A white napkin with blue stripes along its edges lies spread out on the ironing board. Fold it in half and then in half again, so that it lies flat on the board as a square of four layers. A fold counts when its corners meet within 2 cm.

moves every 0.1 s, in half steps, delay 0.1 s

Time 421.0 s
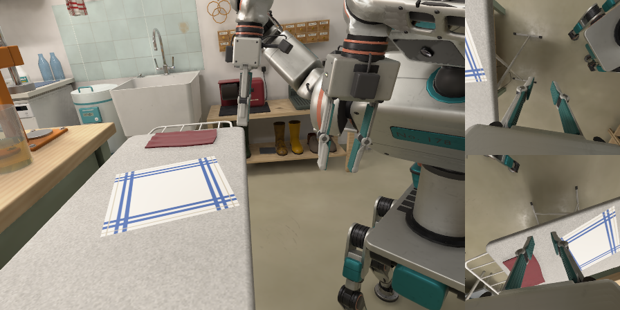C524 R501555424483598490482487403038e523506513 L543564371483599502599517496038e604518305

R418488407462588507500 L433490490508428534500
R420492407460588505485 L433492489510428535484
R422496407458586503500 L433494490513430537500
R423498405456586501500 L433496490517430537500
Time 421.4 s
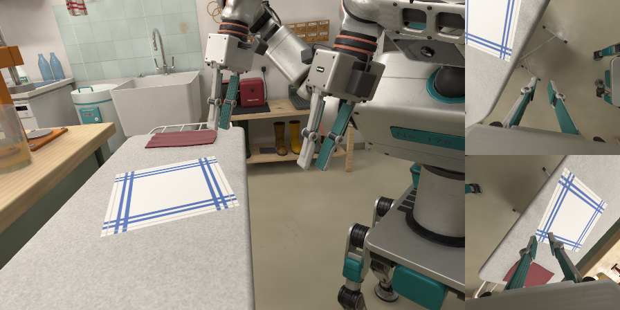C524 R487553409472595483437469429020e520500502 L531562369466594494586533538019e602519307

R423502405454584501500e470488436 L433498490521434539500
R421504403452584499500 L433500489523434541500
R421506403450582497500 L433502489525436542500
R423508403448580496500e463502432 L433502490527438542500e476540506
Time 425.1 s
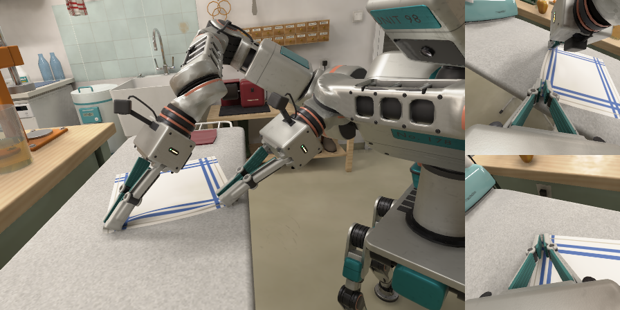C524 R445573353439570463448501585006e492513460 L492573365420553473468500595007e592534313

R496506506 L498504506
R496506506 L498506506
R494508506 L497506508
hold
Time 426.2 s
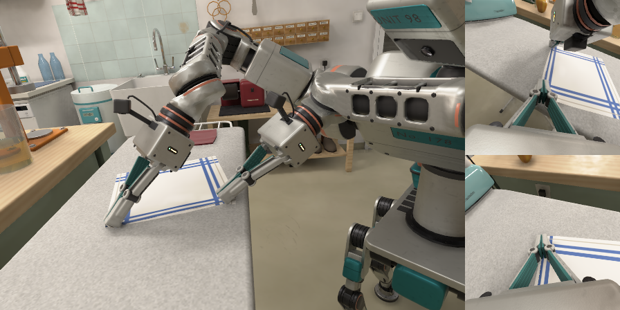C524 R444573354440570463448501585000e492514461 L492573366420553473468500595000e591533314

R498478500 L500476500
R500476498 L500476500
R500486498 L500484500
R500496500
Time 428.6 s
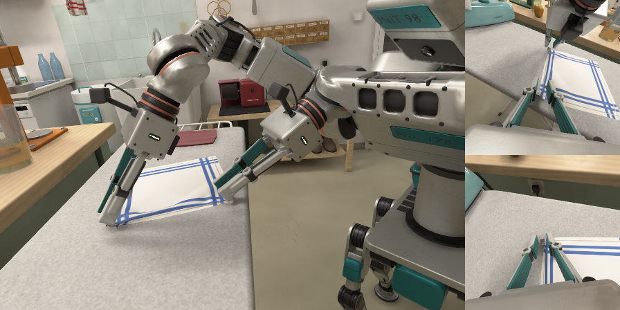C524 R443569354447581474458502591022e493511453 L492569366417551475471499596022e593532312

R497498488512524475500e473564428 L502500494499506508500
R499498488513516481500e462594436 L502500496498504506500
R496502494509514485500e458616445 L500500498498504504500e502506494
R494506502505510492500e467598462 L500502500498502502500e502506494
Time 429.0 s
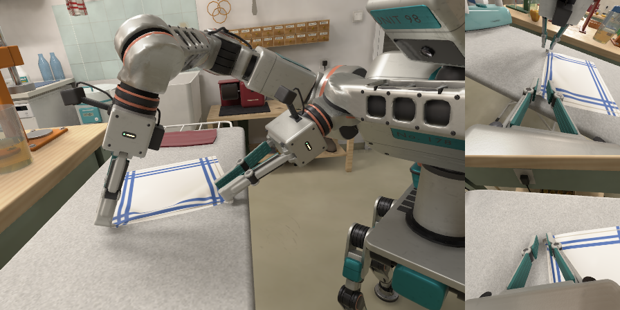C524 R442568352458590486471501596022e490521442 L493569365414546478475499597022e594534308

L500500500e502500498
Le502496500
R500500502
hold
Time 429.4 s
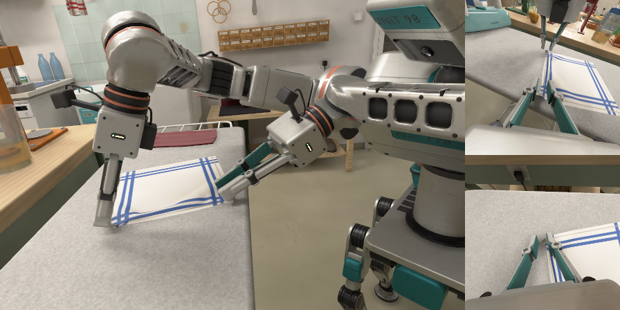C524 R441568352461591490476500597022e486533437 L493569365413545478476500597022e595534308

L500502498500500500504
R500500500 L502500500
R500500498498500504500 L506500500
R500504498498500506500 L512504499
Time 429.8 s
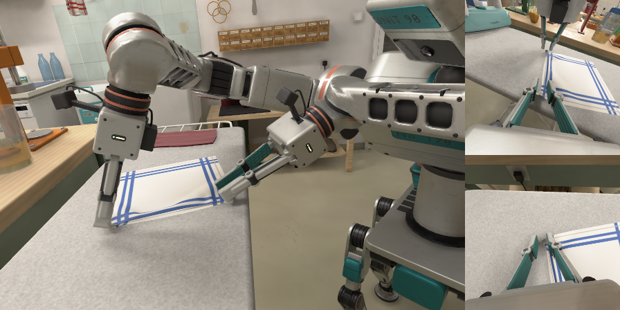C524 R441569352460591490476500597022e486533437 L493569365413545478476500597024e595534308

R498508500499502508500 L516506497
R498510500 L514510497
R500516500 L508514499
R498518500 L502518500e502498498
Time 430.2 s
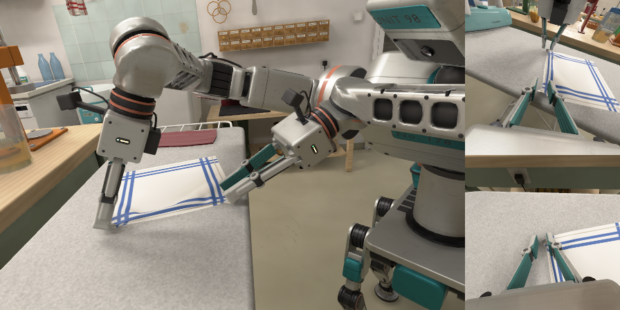C524 R441570352457590490476499597022e485534438 L495570364413545479476500597026e595534307

R500516500 L500514500
hold
hold
L500502500
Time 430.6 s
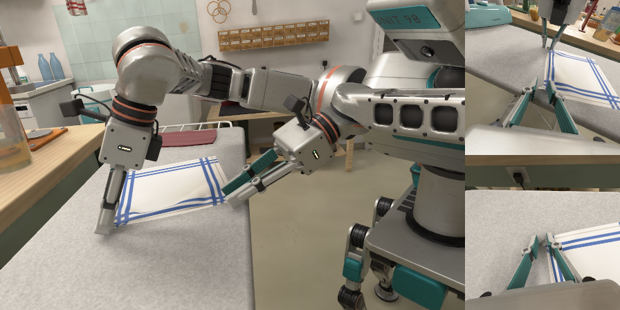C524 R441572352457590490476499597022e485535439 L495573364413545478476500597026e595533307

hold
hold
hold
hold
hold
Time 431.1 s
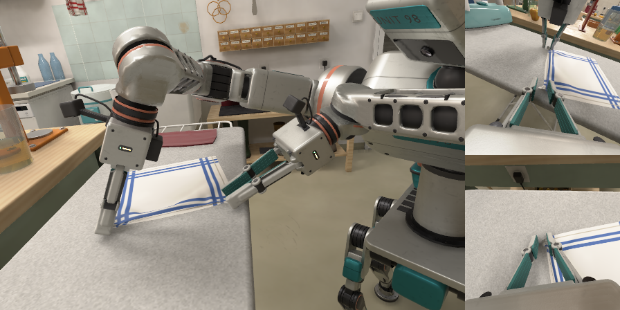C524 R441572352457590490476499597022e485535439 L495573364413545478476500597026e595533307

R500498500 L500498500
hold
hold
R500500500
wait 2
R500502500 L502502500
R500508500498498500500 L502508500
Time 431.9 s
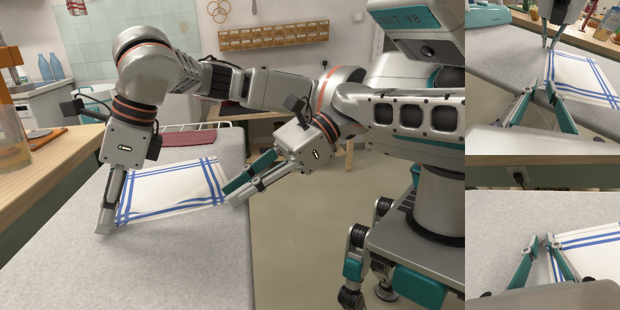C524 R441572352457590490476499597022e485535438 L495573364413545478476500597026e595533307

R500514498 L504514502
R498518500 L502518502
R498520498 L502518502
R498518498 L500518500
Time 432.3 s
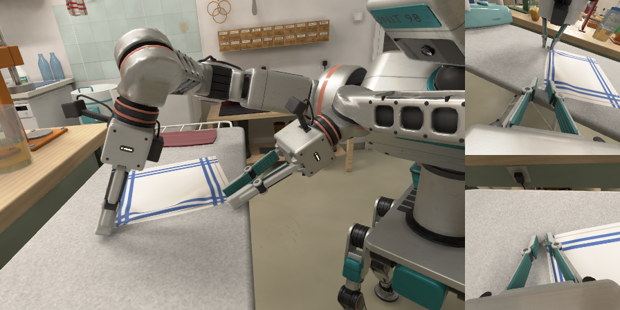C524 R441573352456589489476500597022e484535439 L496573365413544478476500597026e595534307

R498516498
R498514498 L500514500
hold
R498512498 L500512500
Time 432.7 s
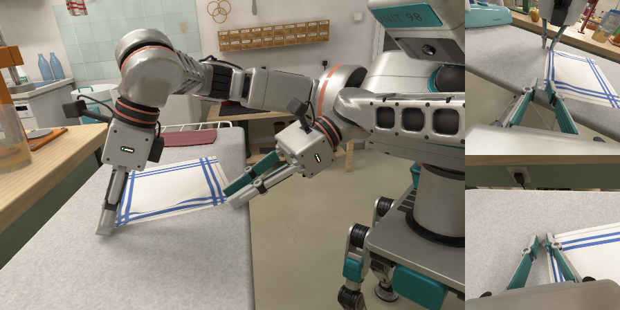C524 R441573352456589489476500597022e484535439 L496574365412543479476499597026e595534307

R498510500
R498508500 L500510500
L500508500
hold
hold
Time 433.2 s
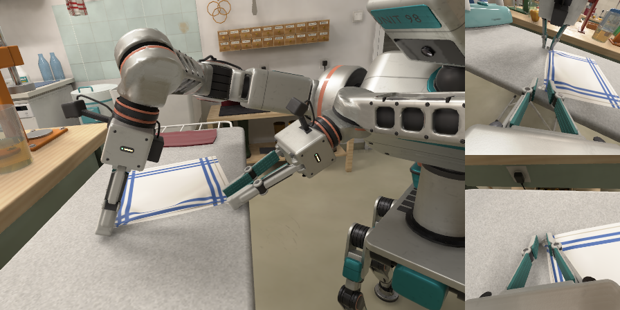C524 R441573352456589489476500597022e484535439 L496573365413544479476499597026e595534306

hold
R498508500 L500510504
R498508502500500498496 L498510506500500496496
R496510504
R496510506500500498493 L499510508500502496492
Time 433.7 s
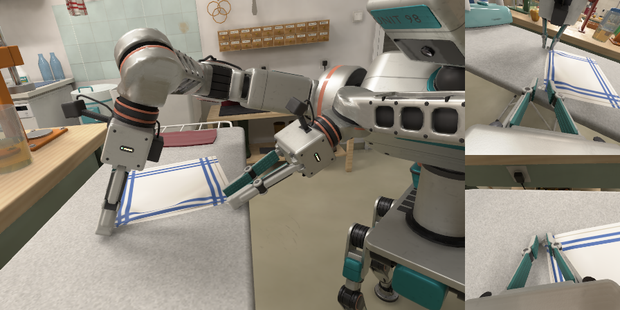C524 R441573352456589489476500597022e484535439 L496573365413544478475499597025e595534307

R496510506 L499510508
R498510504500500500496 L498512506500500496494
R498512504 L499512508
R498512504500500500497 L500512506500500498497
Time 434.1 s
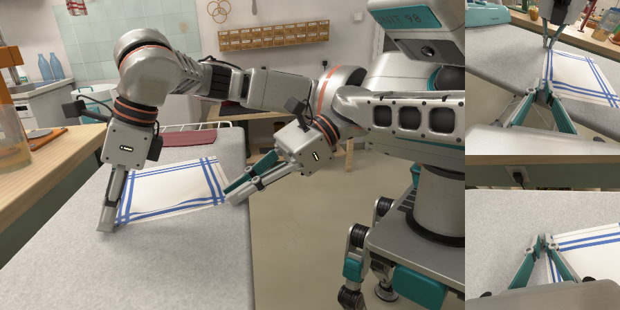C524 R441573353457589489476500597011e484535440 L495574366413544479476499597012e595534308

R496512504 L501512508
R498512504500500498497 L500512506500500498497
R496512506 L499512508500500496500
L498512506
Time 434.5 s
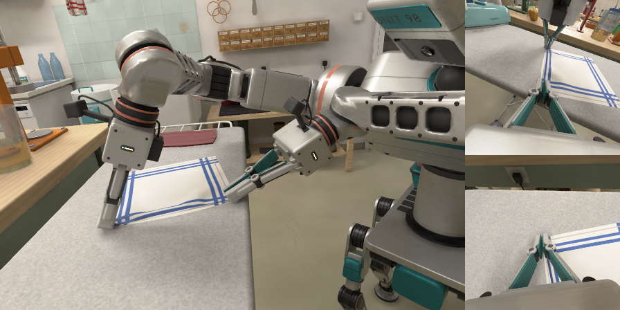C524 R441573354456589489475500597001e484536441 L495574367413544479476499597002e594534309

R498514504
hold
hold
hold
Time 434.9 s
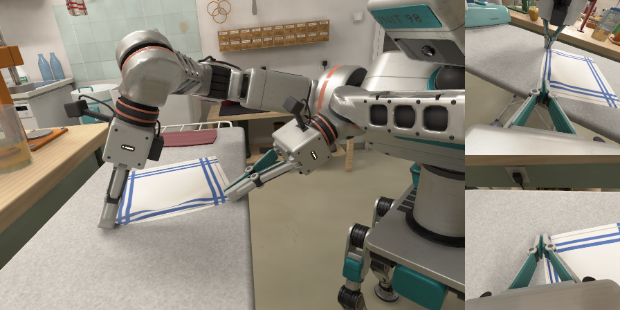C524 R441573354456589488475501597001e484536442 L495574367413544478475500597002e594533309

hold
hold
hold
hold
hold
hold
hold
hold
L498510504
hold
L498512504
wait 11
R496516504
hold
hold
hold
R496514504 L498514504
hold
hold
L498512504
R496516502
hold
hold
R496514502
L498514504
hold
hold
L498512504
hold
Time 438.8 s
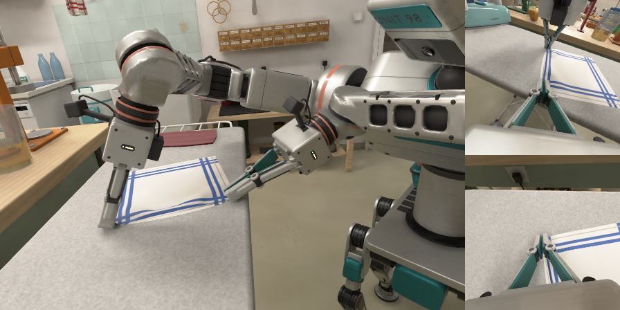C524 R441573354456589488475501597001e484536442 L495574367413544478475500597002e594533309

R498516502
hold
hold
R496514502 L498514504
hold
R496516502
L498512504
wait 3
R498508502 L500508502e502492502
R498502500 L500500502
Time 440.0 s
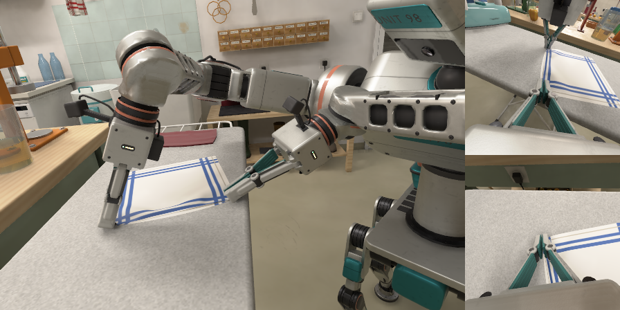C524 R441573354456589488475501597001e484536442 L495574367413544478475500597002e594533309

R498492498 L500490500
R500482496 L500480498
R500476496 L500476494
R502480496 L502480496
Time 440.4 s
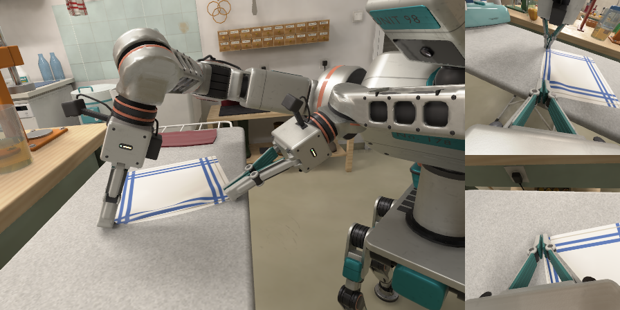C524 R440572354457590489476500597001e484534441 L495572367413545478476500597002e595531310

hold
hold
hold
R500502500
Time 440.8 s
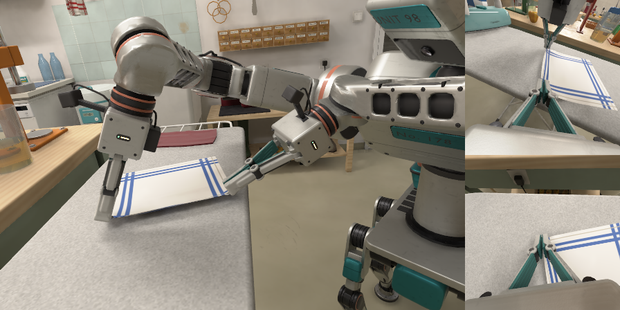C524 R441569353457590489476500597001e485533441 L495570367413545478476500597002e595530309

hold
hold
hold
R500506500
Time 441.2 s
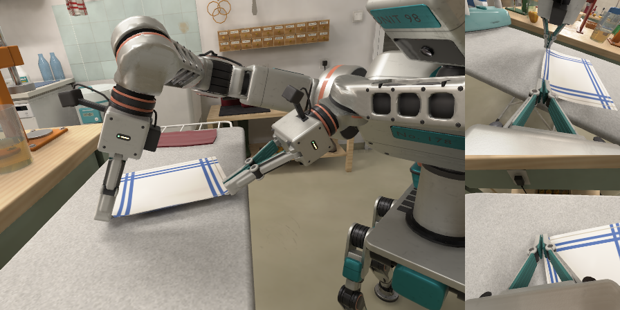C524 R441569353457589489475500597001e485532441 L495569367413545478476500597002e595530309

R500508500 L500506500
hold
hold
L498504500
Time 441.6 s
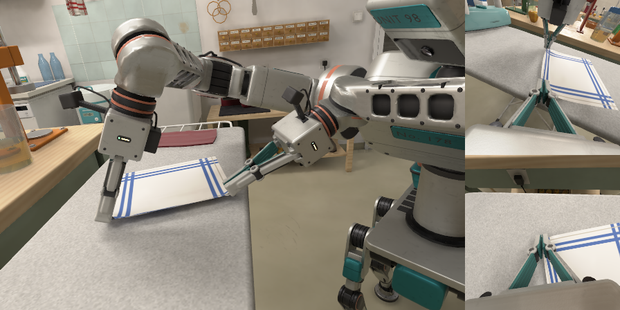C524 R441570353457589489476500597001e485533441 L495570367413545478476500597002e595530309

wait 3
R498502496500498502500 L500502494
R497502492498498504500 L499500488500502500500
R497500484499496510500 L498500476500504500500
R498498476497494514500 L498498466500506500500
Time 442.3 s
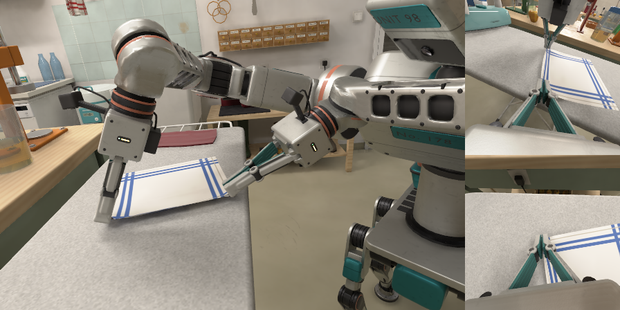C524 R440570353456589488475500597001e485533441 L495570366413545479476500597002e595530309

R498496470495492518500 L497498454500508500500
R496496464493490520500 L494498446500510500500
R493498462494488522500 L492498442500510500500
R493500462494488522500 L492500442502510500500
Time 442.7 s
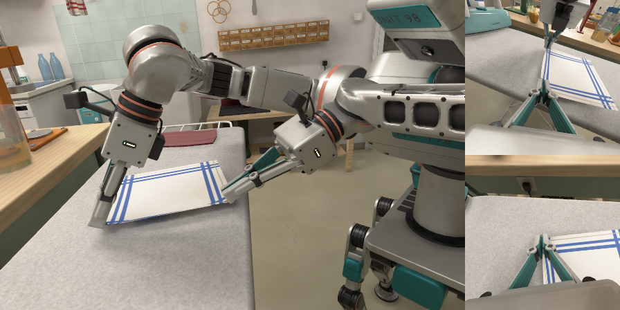C524 R440569349448584484471500596001e485534440 L495569359413545482480500598002e599533301

R494500464492488523500e496508502 L492500442502510500500
R494500466491490521500e498506502 L492500446500510500500e533522454
R492500468491490519500e498504504 L491500451500510500500e528516464
R492500474493492517500e500500502 L491498459e524510472
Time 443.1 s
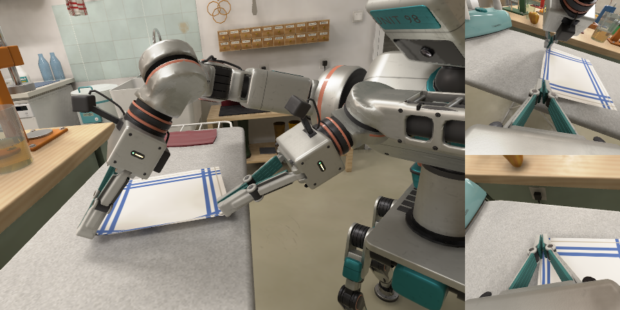C524 R439569342439576477465500594001e484535440 L493569350412545488486500599002e605538293

R497498482495494512500e500498504 L496498470500504500500
R497502488496496506500e502492500 L497502482
L497502490500502500500
hold
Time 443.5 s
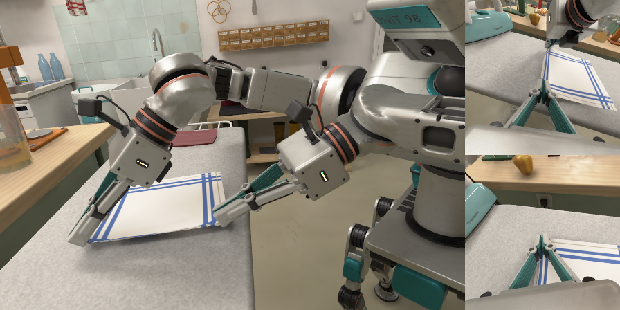C524 R438569338434570473461500592001e484535440 L492569344411545490489500599002e608539289

hold
hold
hold
hold
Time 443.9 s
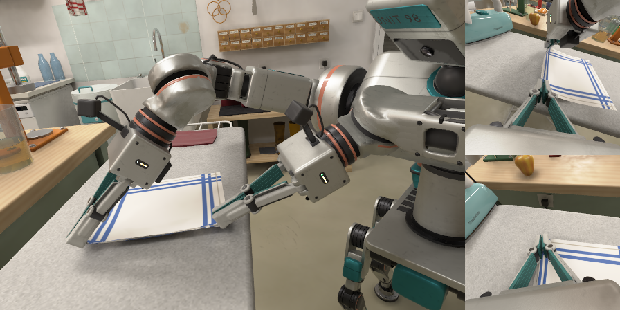C524 R438569338434570472461500592001e484534440 L492569343411545491490500599002e608540288

hold
R500498500
R500496500 L500498502
L500496502
hold
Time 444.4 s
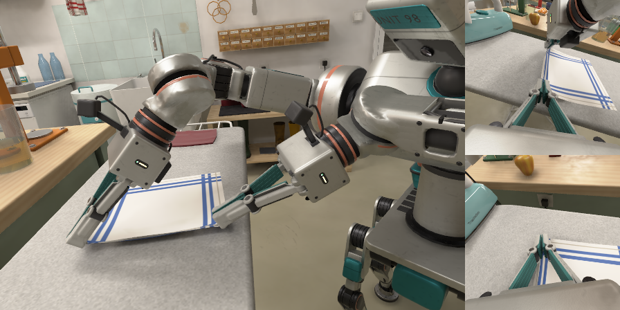C524 R438568338434570472461500592001e485534440 L492569343411545491490500599002e608539288

hold
hold
R500494504498500500500 L500494504498502500500
R499484510496502498500 L501486508494504500500
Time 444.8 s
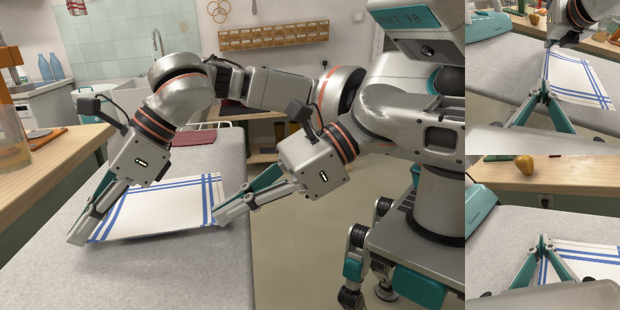C524 R438568338434570472461500592001e485534440 L492569343411545491490500599002e608539288

R497468520489504493500 L499470520490510501500
R494456530485506487500 L498458530484514499500
R491446543481508483500 L495448540480518499500
R492442553479508481500e494498559 L493442551478522501500
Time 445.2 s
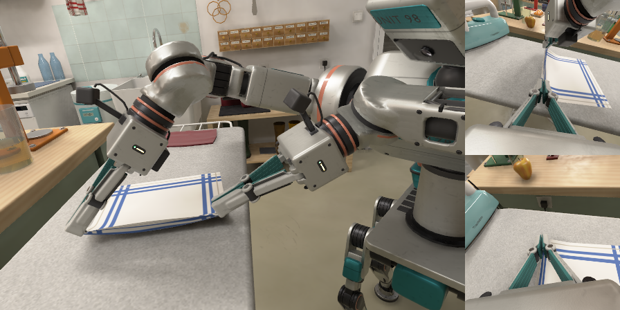C524 R437564341436570470463506593001e484533444 L492565346411545493494505600002e608536290

R490448561477508482500e493504569 L494448559478524501500
R489456567477508482500e491514573 L494454565476524504500
R487468573477510482500 L493466571476524504500
R487474577477510482500 L493474575476522506500
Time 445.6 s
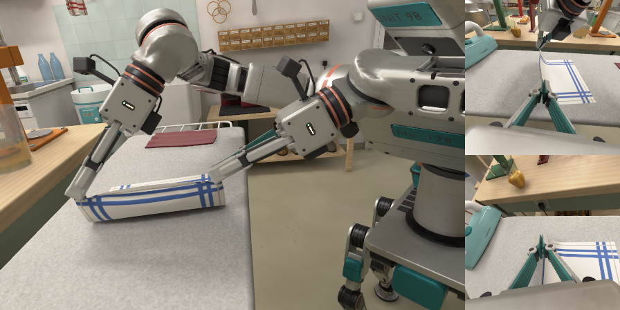C524 R436554351442572463469522592001e483533455 L491555356410543499507518598002e607529294

R487482581475508484500 L493482577478524505500
R490486583475508484500 L495488580478524507500e480482535
R490502583475506484500 L493502579478524507500
R487516577477506484500 L491514575478522507500
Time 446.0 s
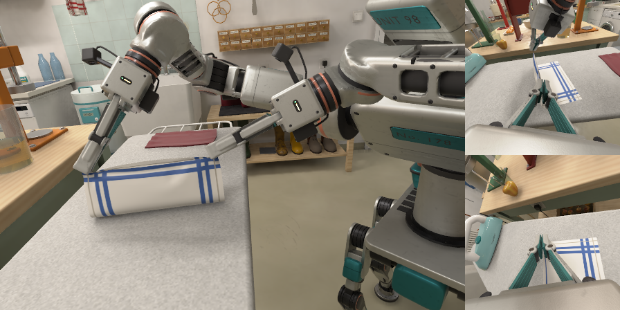C524 R434550365447572455476538589001e483537470 L490551369409540505520532593002e603526300

R489522575475506486500 L493522571478522507500
R491526571475506488500 L497524568479522509500
R492534565475506488500 L496534560481522509500
R490544559477506488500 L496544556481524509500
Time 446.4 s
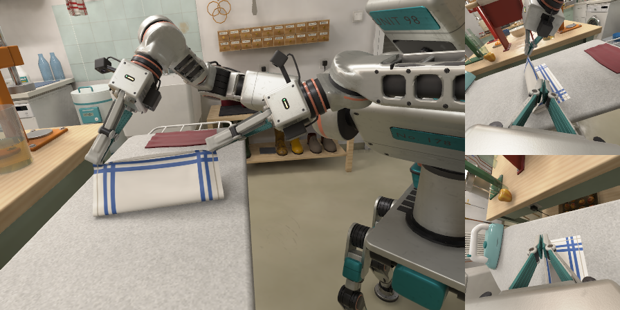C524 R432554378451569447484553583001e485545486 L489554381408537512529545584002e600526306

R492550553477506488500 L495552548483522509500
R495556544479504489500 L499556542485520509500
R496558532483502493500 L498558530488514507500e483530509
R497554522e521530541 L499554520
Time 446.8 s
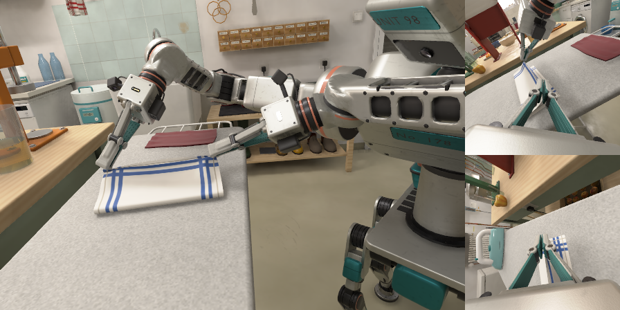C524 R431562387453564439490565576001e489552499 L488562390408534520537555575002e596531308

R499540512 L499542512
R501528508 L501528508
R498516502 L498516502
hold
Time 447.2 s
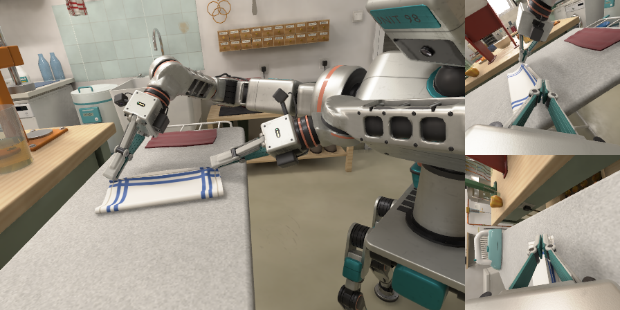C524 R431570390454562437491568573001e492556505 L488570393408533522538558572002e594535309

hold
R500502500
hold
hold
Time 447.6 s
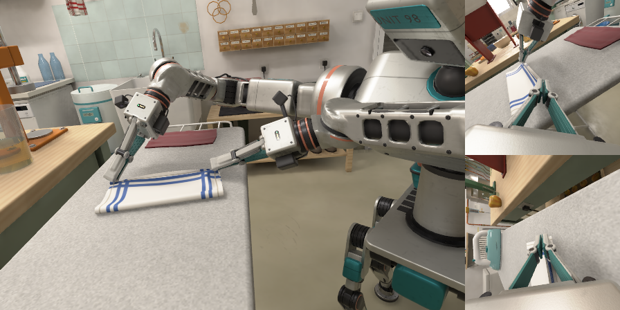C524 R431570390454562437491568573001e492556505 L488571393408533522538558572002e593536309

hold
R502494494498500500515 L498494494500500500515
R501490490 L495490490
R503488488 L495488490
R502492494500502498500
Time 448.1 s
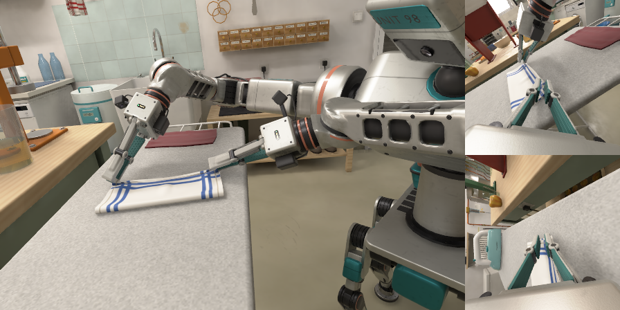C524 R431570389454562436491568573016e492556505 L487570392408533522538558572016e594535308

hold
hold
hold
hold
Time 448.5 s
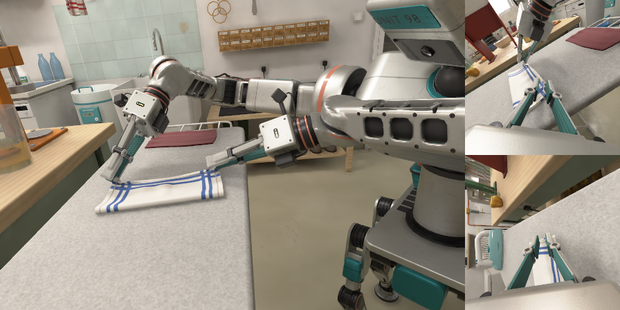C524 R431569389454562437493568573017e492556504 L487569392408533522538558572017e594535308

hold
R498494504500498502500 L510496501
R497484512502496502500 L524490500498498500500
R496470522508490505500 L548476493500498498500
R496458526519482509500 L563464486500498496500
R497460516531470514500 L564462476502498494500
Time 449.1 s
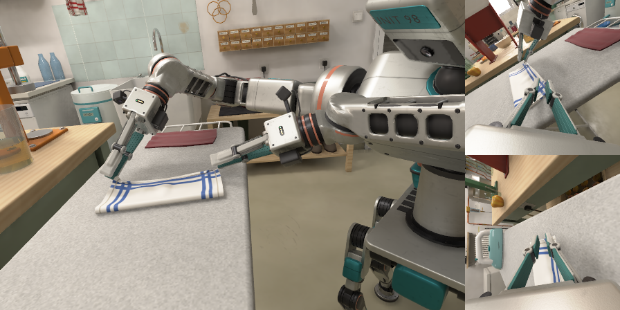C524 R431567390455563437490567573017e492555504 L491568392408533522538558572017e595533307

R500468502543460517500 L556468470503496492500e544456467
R501480490549452519500 L546476467503496490500
R501484482549448519500 L538480465503496490500
R501486478549446517500 L534480466503496490500
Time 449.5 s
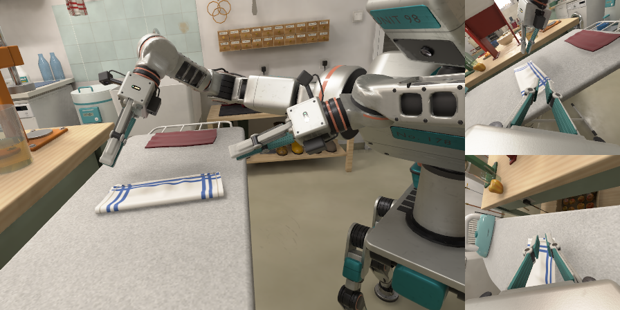C524 R430561392461572442468548582017e489551498 L501562387409537521539556573017e602526301

R502488476547444517500e478450419 L532484466503496490500
R502490476545440515500e482452419 L530484464503494490500e528492474
R502492476543438511500e488452419 L528486466503496490500e524506470
R502492476541436509500e492446416 L528486466503496490500e524508470
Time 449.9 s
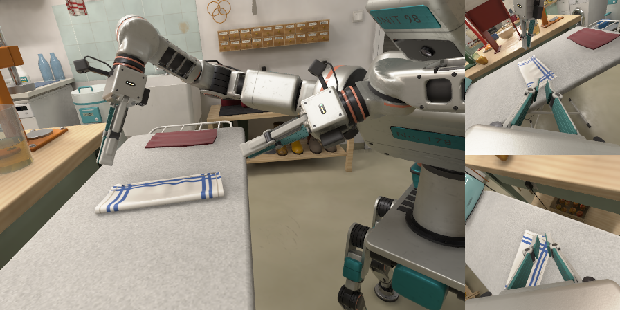C524 R431559388472584453438521576017e485542485 L506559381411541519540552576017e608522297

R502494472539436507500e496446412 L527488462503494490500
R502494474536434506500 L531484462503494490500
R502494474534434504500 L533482458503494490500e532500472
R500502474532432502500 L537484451505492488500e534512464
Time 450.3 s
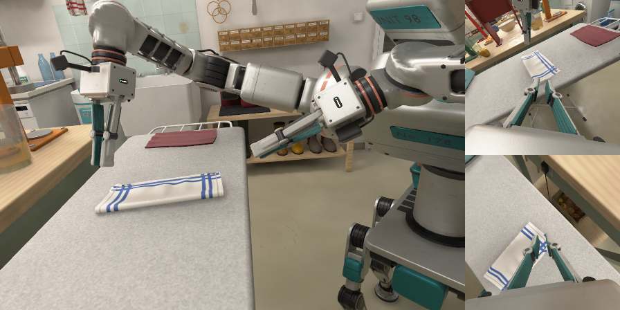C524 R431557384484592465413503550017e484533470 L511557375413546517541548578017e613522292

R500506472530432500500 L542488443505492486500e538512463
R500512474526432498500 L553482430505488482500e549504461
R503516478522438497500 L567478419506486478500e559506456
R503534482516452497500 L576482405508482473500e563516452
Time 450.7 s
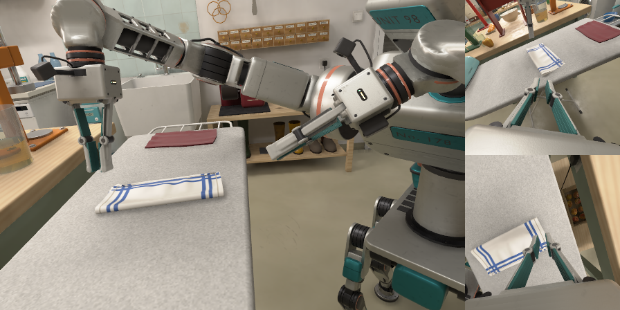C524 R431558379496598478401498511017e486525452 L518554365416552514540543581017e620524286

R499546488512470497500 L577488399508482473500e567520451
R500540496 L572488409506482476500e565510459
R502530500 L563488426505486480500
R500528498 L544494445503488486500
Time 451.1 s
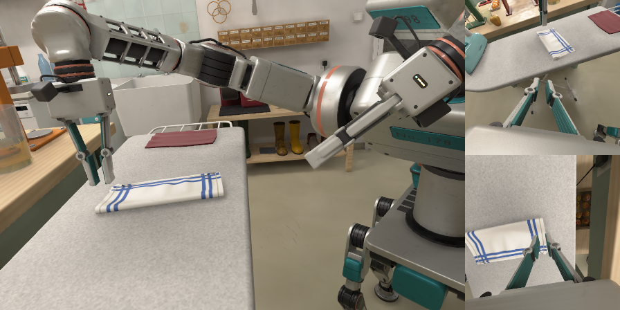C524 R431564377502599486401500489017e487526442 L531551349423563509537533587017e631527277

R498524500 L526498462501492490500
L515498481
R500500502
hold
